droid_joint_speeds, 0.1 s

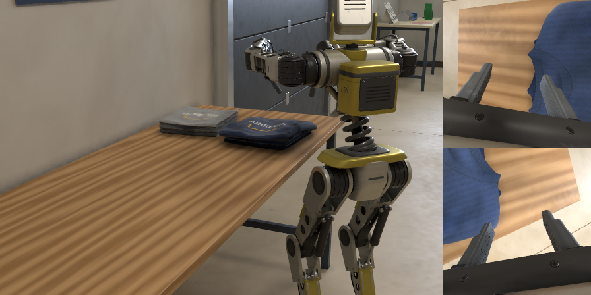R joints 94 34 -91 117 -117 92 42, 468 -109 995, 50 -11 -86, 54 -74 41, 70. L joints 90 4 -83 35 -68 80 -118, 594 -17 996, -5 -51 -86, -54 74 -41, 70. Torso joints 403. Base. Camera -1638 1088 1457, 90 -33 -29, -34 -94 -1

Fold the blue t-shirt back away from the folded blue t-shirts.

[-0.01, -0.01, -0.01, -0.03, 0.01, -0.04, -0.11, 0.37, -0.02, 0.08, -0.02, 0.15, -0.03, -0.10, 0.18, 0.37, 0.000, 0.000, 0.000, 0.00]
